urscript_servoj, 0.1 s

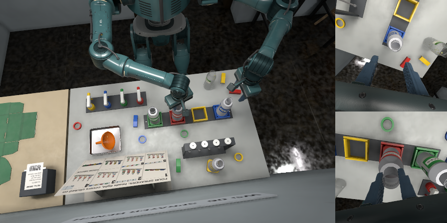R joints 90 5 -97 71 -88 83 44, 501 27 181, 0 0 -100, 37 -93 0, 27. L joints 95 49 -87 87 -87 97 -42, 513 278 273, 0 0 -100, -99 -16 0, 50. Torso joints 432. Base. Camera 826 -50 1021, -34 3 -94, 13 99 -1
servoj([1.5644, 0.0886, -1.6916, 1.2348, -1.5315, 1.4543, 0.7683]) # right
rq_move(192) # right
servoj([1.6558, 0.8522, -1.5248, 1.5263, -1.5197, 1.6843, -0.7368]) # left
rq_move(139) # left
set_torso([0.432])
set_base([0.000, 0.000, 0.0000])

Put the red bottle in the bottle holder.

servoj([1.5561, 0.0851, -1.6962, 1.2306, -1.5375, 1.4459, 0.7679]) # right
rq_move(208) # right
